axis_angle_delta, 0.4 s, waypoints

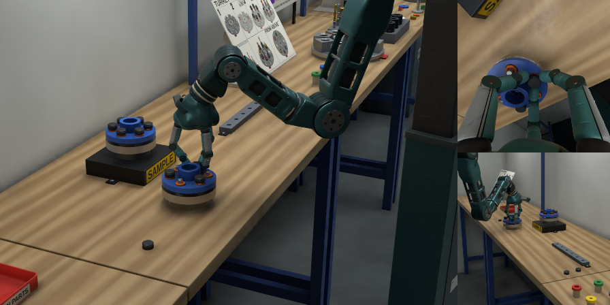R 337 302 76, 0 0 -100, -81 -59 0, 21, tips 0 -18 152, 17 10 152, -16 9 151. Base. Camera -645 1514 760, 55 -74 -39, -80 -60 1

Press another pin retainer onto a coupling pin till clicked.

position: 0.1 0.0 1.1; gripper: 2.7; thumb: 0.0 -0.3 0.0; index: 0.2 0.1 0.0; middle: -0.3 0.2 0.0
base: 0.0 0.0 0.1
